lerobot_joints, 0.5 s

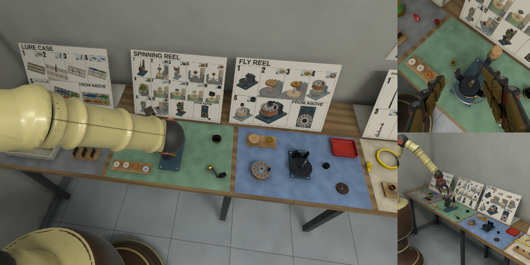R joints 63 19 1 120 51 45 53, 400 -389 227, 53 17 -83, 40 -92 7, 65. Torso joints 157. Base. Camera -58 -470 932, 54 -7 -84, -17 -99 -2
{"j1.pos": 63.1, "j2.pos": 19.3, "j3.pos": 1.2, "j4.pos": 120.3, "j5.pos": 50.9, "j6.pos": 45.3, "j7.pos": 53.4, "grip.pos": 50, "t1.pos": 157.3, "forward.pos": 0.0, "left.pos": 0.0, "turn_left.pos": 0.0}

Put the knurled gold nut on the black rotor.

{"j1.pos": 46.5, "j2.pos": 23.3, "j3.pos": -1.6, "j4.pos": 109.9, "j5.pos": 11.6, "j6.pos": 49.7, "j7.pos": 46.6, "grip.pos": 38, "t1.pos": 157.3, "forward.pos": 0.0, "left.pos": 0.3, "turn_left.pos": 0.0}
